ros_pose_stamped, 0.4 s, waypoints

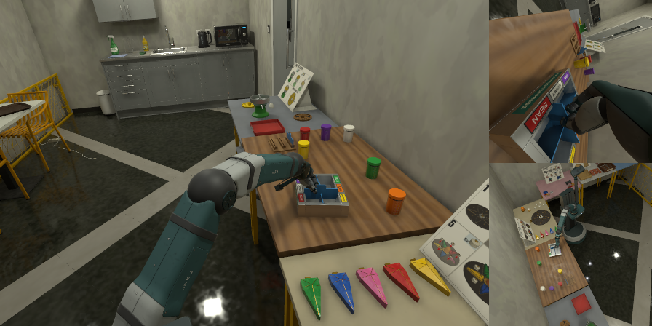R 415 -665 73, -20 -47 -86, 87 -48 6, 0, tips 15 39 124, 21 52 126, 4 53 125. Base. Camera -276 -114 691, 80 -33 -50, -41 -91 -6
pose: {position: {x: 0.4152, y: -0.6653, z: 0.0734}, orientation: {x: 0.836, y: 0.482, z: -0.210, w: 0.160}}
gripper: {position: 0.0000}
thumb: {thumb_x: 0.0153, thumb_y: 0.0387, thumb_z: 0.1239}
index: {index_x: 0.0214, index_y: 0.0517, index_z: 0.1258}
middle: {middle_x: 0.0042, middle_y: 0.0532, middle_z: 0.1250}
base: {forward: 0.0000, left: 0.0000, turn_left: 0.000}

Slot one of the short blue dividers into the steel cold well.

pose: {position: {x: 0.4152, y: -0.6653, z: 0.0715}, orientation: {x: 0.835, y: 0.484, z: -0.207, w: 0.161}}
thumb: {thumb_x: 0.0153, thumb_y: 0.0477, thumb_z: 0.1209}
index: {index_x: 0.0207, index_y: 0.0456, index_z: 0.1235}
middle: {middle_x: 0.0042, middle_y: 0.0512, middle_z: 0.1250}
base: {forward: -0.0001, left: 0.0000, turn_left: -0.001}
